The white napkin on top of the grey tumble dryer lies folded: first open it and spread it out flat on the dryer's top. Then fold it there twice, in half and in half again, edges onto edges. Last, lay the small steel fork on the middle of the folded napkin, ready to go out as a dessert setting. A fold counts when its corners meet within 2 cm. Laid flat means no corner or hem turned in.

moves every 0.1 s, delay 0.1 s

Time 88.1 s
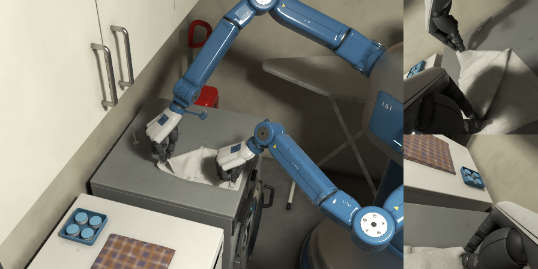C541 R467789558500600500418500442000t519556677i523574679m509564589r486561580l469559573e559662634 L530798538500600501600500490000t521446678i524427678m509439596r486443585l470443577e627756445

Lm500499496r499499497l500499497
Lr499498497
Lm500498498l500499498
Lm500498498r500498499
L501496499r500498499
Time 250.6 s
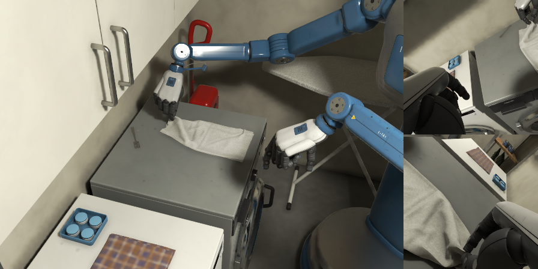C541 R470792625490599503470500405000t522555675i526575677m509564589r486561580l469559573e590733667 L572746500499600500600501496079t521502677i521365678m508438605r486443594l470444585e661679400

hold
hold
hold
R497499493500501499500
R494499487
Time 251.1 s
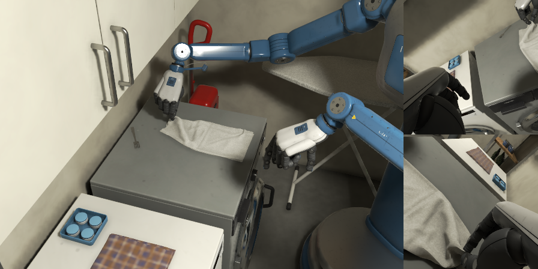C541 R470792625490599503470500405000t522555675i526575677m509564589r486561580l469559573e590733668 L572745500499600500600501496079t521502677i521365678m508438605r486443594l470444585e661679400

R492499483500500499500
R491498482
R492498480500500500500
R493499479500500499500
R494499480
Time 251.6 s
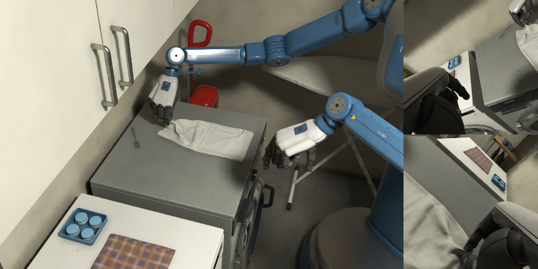C541 R465792618492600503469500405000t522555675i526575677m509564589r486561580l469559573e584732660 L572746500499600500600501496079t521502677i521365678m508438605r486443594l470444585e660679400

R494498480
R496499481499500500500
R497499484
R499498491
hold
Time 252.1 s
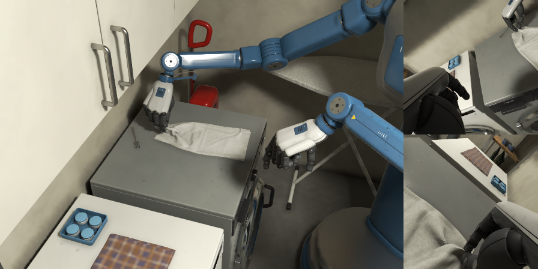C541 R461793607494600502470500405000t522555675i526575677m509564589r486561580l469559573e579731652 L572746500499600500600501496079t521502677i521365678m508438605r486443594l470444585e660679400

hold
hold
hold
R500501496
R498503493500500499500
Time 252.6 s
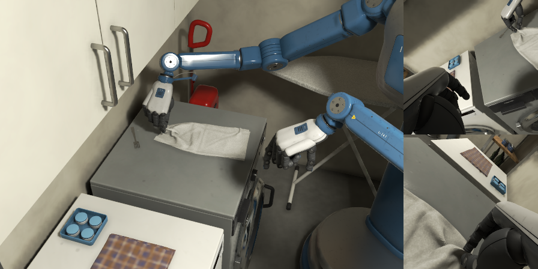C541 R461793606494600502470500405000t522555675i526575677m509564589r486561580l469559573e579731652 L572745500499600500600501496079t521502677i521365678m508438605r486443594l470444585e660679400

R498504491
R498503492499500499500
R499503493499500499500
R499502494
R500500495500500500500
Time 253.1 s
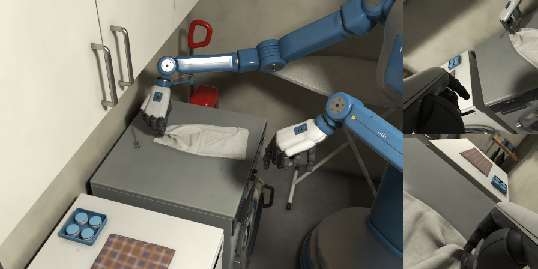C541 R460795602496600501470500405000t522555675i526575677m509564589r486561580l469559573e576730647 L572746500499600500600501496079t521502677i521365678m508438605r486443594l470444585e660679400

hold
hold
hold
R503498505
R503498511500500499500
